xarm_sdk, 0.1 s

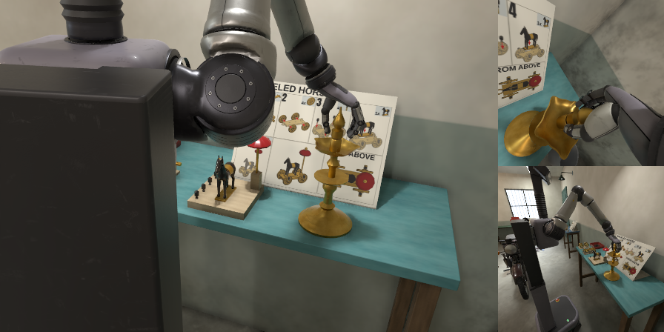R 439 -361 243, 0 0 -100, -5 -100 0, 35, tips 13 16 104, 18 63 105, 3 63 105, -10 63 102. Base. Camera -428 -206 566, 90 4 -44, 7 -100 4
arm.set_servo_cartesian([439.4, -360.8, 242.6, 179.9, 0.0, -2.9])
arm.set_gripper_position(372)
arm.move_thumb(12.7, 15.6, 104.4)
arm.move_index(18.2, 63.4, 105.4)
arm.move_middle(3.0, 63.4, 104.8)
arm.move_ring(-10.5, 63.0, 102.3)
base.move(0.0, 0.0, 0.0)

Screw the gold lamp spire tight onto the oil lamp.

arm.set_servo_cartesian([438.4, -358.4, 242.4, 179.9, 0.0, 35.3])
arm.set_gripper_position(376)
arm.move_thumb(12.8, 15.1, 104.4)
arm.move_index(18.2, 63.7, 105.4)
arm.move_middle(3.1, 63.9, 104.8)
arm.move_ring(-10.5, 62.7, 102.3)
base.move(0.0, 0.1, 0.0)
